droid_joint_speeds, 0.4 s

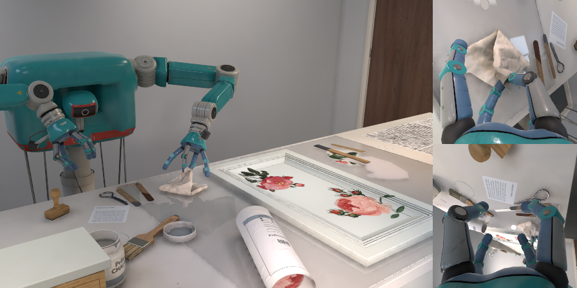R joints 79 59 -72 133 60 -68 -13, 420 -110 138, 47 33 -82, -38 91 15, 70, tips 0 -42 123, 41 0 123, 0 42 123, -42 0 123. L joints 53 74 -65 119 -100 38 -3, 450 211 49, 33 -55 -76, 39 -65 65, 0, tips 0 8 121, 76 0 122, 0 -5 120, -75 0 122. Torso joints 482. Camera 1605 -475 566, -78 54 -30, 57 82 1

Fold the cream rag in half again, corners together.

[0.00, 0.00, 0.00, 0.00, 0.00, 0.00, 0.00, 0.45, 0.000, 0.000, 0.000, 0.000, 0.000, 0.000, 0.000, 0.000, 0.000, 0.000, 0.000, 0.000, -0.11, 0.03, 0.00, -0.01, 0.00, -0.16, -0.09, 1.00, 0.000, 0.000, 0.000, 0.000, 0.000, 0.000, 0.000, 0.000, 0.000, 0.000, 0.000, 0.000, 0.000]
